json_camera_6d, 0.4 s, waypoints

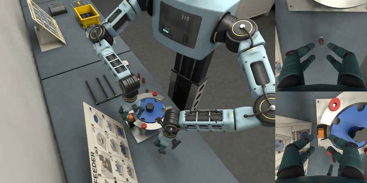R -28 115 927, 2 65 76, 89 -36 28, 36, tips 18 -26 131, 19 26 131, -19 26 131, -19 -26 131. L 133 251 872, 2 65 76, 89 -36 29, 31, tips 19 24 131, 19 -24 131, -19 -24 131, -19 23 131. Base. Camera 1753, -2 -65 -76
{"right": {"position": [-0.028, 0.115, 0.927], "rotation": [-0.456, -0.667, 0.590, 0.890, -0.359, 0.282], "gripper": 0.036, "thumb": [0.018, -0.026, 0.131], "index": [0.019, 0.026, 0.131], "middle": [-0.019, 0.026, 0.131], "ring": [-0.019, -0.026, 0.131]}, "left": {"position": [0.133, 0.251, 0.872], "rotation": [-0.461, -0.668, 0.584, 0.887, -0.362, 0.287], "gripper": 0.031, "thumb": [0.019, 0.024, 0.131], "index": [0.019, -0.024, 0.131], "middle": [-0.019, -0.024, 0.131], "ring": [-0.019, 0.023, 0.131]}, "base": [0.000, 0.000, 0.000]}

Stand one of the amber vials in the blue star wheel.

{"right": {"position": [-0.031, 0.102, 0.917], "rotation": [-0.456, -0.668, 0.589, 0.890, -0.360, 0.281], "gripper": 0.036, "thumb": [0.018, -0.026, 0.132], "index": [0.019, 0.026, 0.131], "middle": [-0.019, 0.026, 0.131], "ring": [-0.019, -0.025, 0.131]}, "left": {"position": [0.135, 0.263, 0.883], "rotation": [-0.460, -0.668, 0.585, 0.888, -0.359, 0.289], "gripper": 0.032, "thumb": [0.019, 0.024, 0.131], "index": [0.019, -0.024, 0.131], "middle": [-0.019, -0.024, 0.131], "ring": [-0.019, 0.024, 0.131]}, "base": [0.000, 0.000, 0.000]}
